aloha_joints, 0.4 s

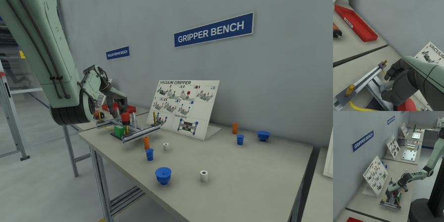R joints -29 19 92 -25 -83 40, 640 233 955, 0 -1 -100, 97 -25 0, 31, tips 19 30 149, 30 81 150, 8 81 150, -13 50 76. Torso joints 756. Base. Camera -126 -319 1193, 92 31 -26, 30 -95 -7
[-0.513, 0.335, 1.599, -0.438, -1.453, 0.707, 0.27, 0.019, 0.030, 0.149, 0.030, 0.081, 0.150, 0.008, 0.081, 0.150, -0.013, 0.050, 0.076, 0.756, 0.000, 0.000, 0.000]

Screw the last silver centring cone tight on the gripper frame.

[-0.380, 0.288, 1.664, -0.059, -1.313, 0.093, 0.26, 0.019, 0.031, 0.148, 0.030, 0.080, 0.150, 0.008, 0.081, 0.150, -0.013, 0.049, 0.078, 0.756, 0.000, 0.000, 0.000]
